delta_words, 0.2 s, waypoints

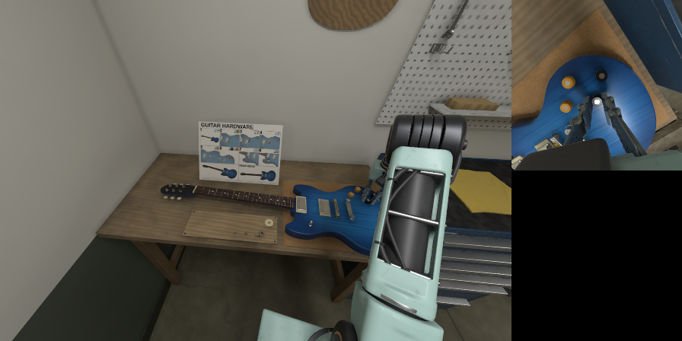R 491 613 500, 1 100 0, 88 -1 -48, 22. Base. Head 15 42. Camera 688, 0 67 74, 100 0 0

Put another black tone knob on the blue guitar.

R down 3 away 1 tipaway 0 close 8 B500500500
